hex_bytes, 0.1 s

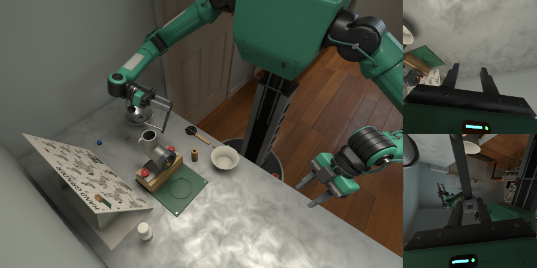R -118 613 640, 93 24 -28, 19 33 92, 30. L 306 601 275, -42 89 -16, 32 -2 -95, 46. Base. Camera 864, 1 77 63, 100 -2 0

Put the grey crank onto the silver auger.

8CE7A06F590F7658BFD1D7FD7FC80080080080094B800800800
